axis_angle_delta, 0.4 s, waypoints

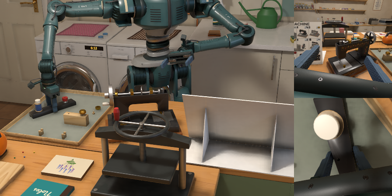R 218 -631 22, 0 0 -100, -94 -35 0, 49. L 414 -74 229, 76 -64 -6, -64 -74 -21, 110. Base. Camera 2088 -742 888, -87 27 -42, 31 95 -3

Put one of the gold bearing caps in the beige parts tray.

right position: 0.0 0.0 0.0; rotation: 0.88 0.39 0.28 0.1; gripper: 5.7
left position: 0.0 0.0 0.0; rotation: -0.56 0.83 -0.01 0.2
base: 0.0 0.0 0.0
